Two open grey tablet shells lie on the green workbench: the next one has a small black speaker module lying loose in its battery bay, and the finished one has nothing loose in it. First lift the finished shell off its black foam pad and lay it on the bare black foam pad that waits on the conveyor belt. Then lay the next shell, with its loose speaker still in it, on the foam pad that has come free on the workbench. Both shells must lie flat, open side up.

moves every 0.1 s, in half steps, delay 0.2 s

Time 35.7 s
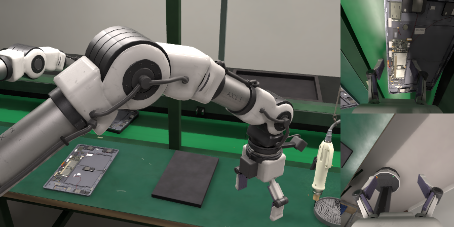C531 R542647404500600500550500413096e482555369 L421702588504599509542490590065e388609520

L490454456499522502500
L489460443499530502500
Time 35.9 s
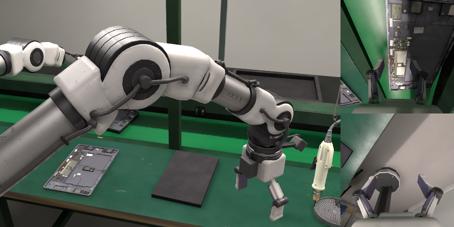C531 R542647404500600500550500413096e482555369 L421699587504599510545489589065e387600521

L489472436499534502500
L488484433498534503500
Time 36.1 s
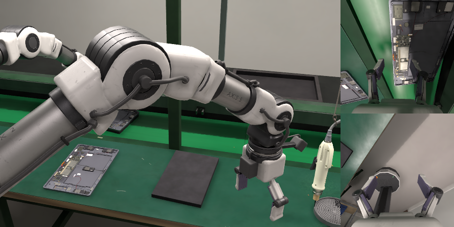C531 R542647404500600500550500413096e482555369 L420694582505599509553490584065e385590521

L488492430498536503500
L488496430498536503504
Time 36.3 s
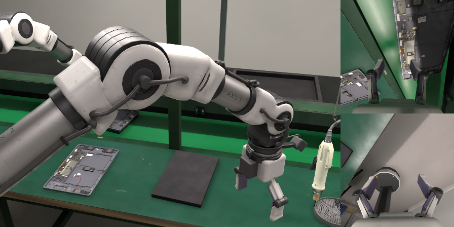C531 R542647404500600500550500413096e482555369 L419692575506599509563489577065e382583521

L487498432498536503500
L487498432498536503500
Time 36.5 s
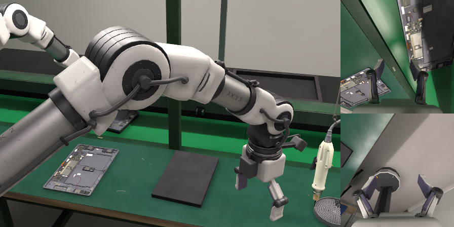C531 R542647404500600500550500413096e482555369 L418692568506600508573490568065e380579521

L487498432496536502497
L487500432496536502500
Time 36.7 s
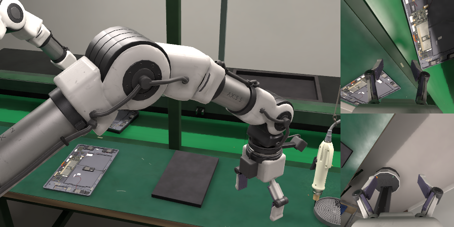C531 R542647404500600500550500413096e482555369 L417692562506600507581491558069e378575521

L488500433498536503500
L487498432499536502500
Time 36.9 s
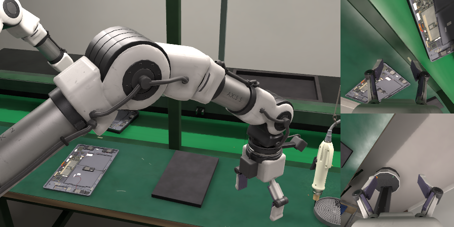C531 R542647404500600500550500413096e482555369 L416692555506600505588492547066e376573521

L488498430499536502500
L487498432499534502500
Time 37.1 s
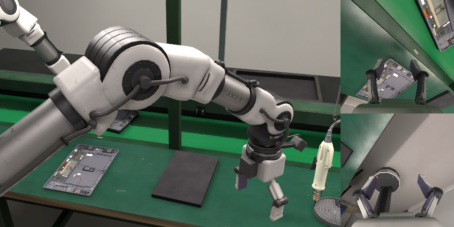C531 R542647404500600500550500413096e482555369 L415692548506600504594493535066e375571521

L487498432498536503500
L487498432498536503500
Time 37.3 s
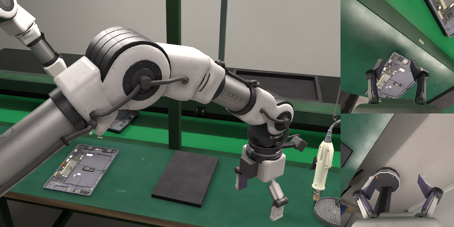C531 R542647404500600500550500413096e482555369 L414692541506600503597494522066e374569520

L487498432499536502500
L487500432499534502500
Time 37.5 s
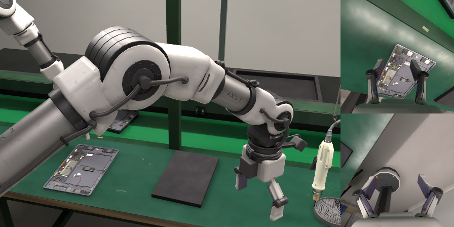C531 R542647404500600500550500413096e482555369 L412692535505600502599495509066e375568519

L487500432497534501500
L488498438497532501500
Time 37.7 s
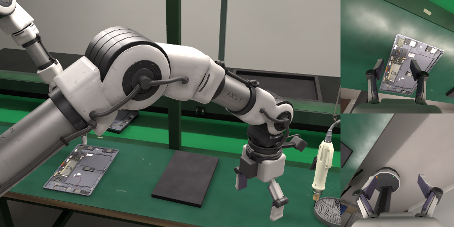C531 R542647404500600500550500413096e482555369 L411692528505600501600495496066e375566519

L490498453499524502500
L493500467499514502500
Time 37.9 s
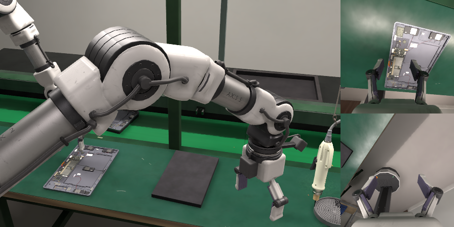C531 R542647404500600500550500413096e482555369 L410692521504600500599496484066e376565518

L494500480499508502500
hold
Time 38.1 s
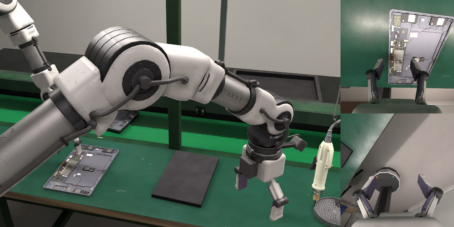C531 R542647404500600500550500413096e482555369 L410692517504600500597496476066e378565517

hold
hold
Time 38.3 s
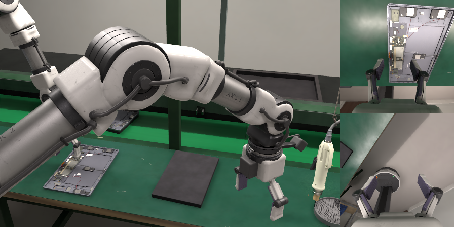C531 R542647404500600500550500413096e482555369 L409692516503600499596497474066e378565517

hold
hold
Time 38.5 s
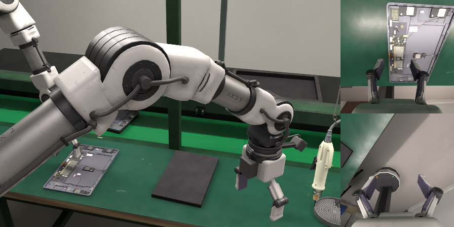C531 R542647404500600500550500413096e482555369 L409692516503600499596497474066e378565517

L496496495
hold
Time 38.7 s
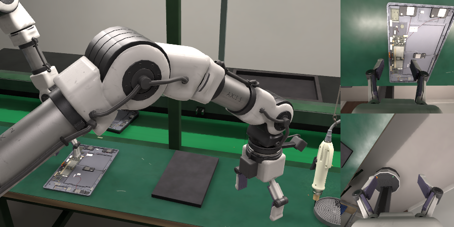C531 R542647404500600500550500413096e482555369 L409692516503600499596497474066e378565517

L496498495
hold
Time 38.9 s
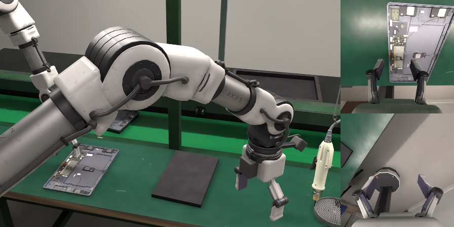C531 R542647404500600500550500413096e482555369 L409692516503600499596497474066e377564517

hold
hold
L498510496
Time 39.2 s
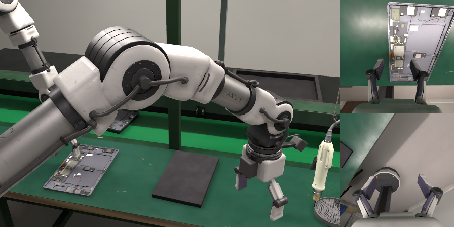C531 R542647404500600500550500413096e482555369 L409692516503600499596497474066e377565517

L498524496
L499534497
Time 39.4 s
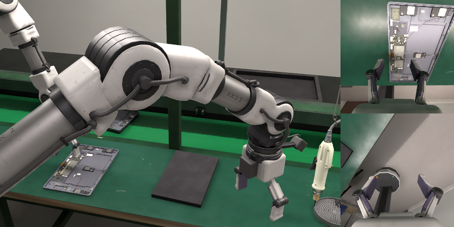C531 R542647404500600500550500413096e482555369 L409693516503600499597497474066e378565517

L499538497
L498534496
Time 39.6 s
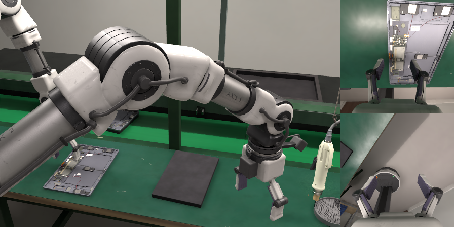C531 R542647404500600500550500413096e482555369 L409697516503600499597497474066e381568517

L498526496
L498514496
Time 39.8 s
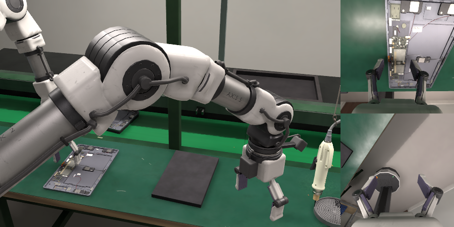C531 R543647404500600500550500413096e482555369 L409701516503600499596497474066e384571517

L498506496
L498502496
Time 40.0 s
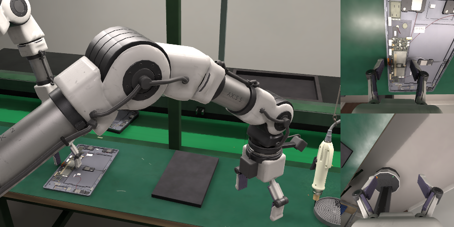C531 R542647404500600500550500413096e482555369 L409703516503600499596497474066e385573517

hold
hold
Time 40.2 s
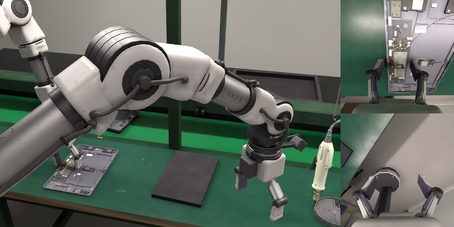C531 R542647404500600500550500413096e482555369 L409703516503600499596497474066e385573517

L498498496500500500460
L498498496500500500460
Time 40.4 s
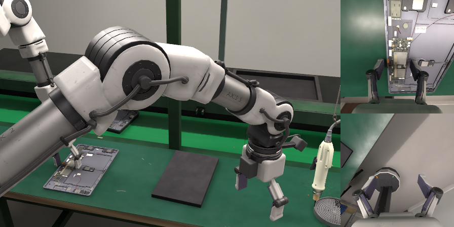C531 R542647404500600500550500413096e482555369 L409704516503600499596497474066e385573517

L498498496500500500460
L500500496501500498460
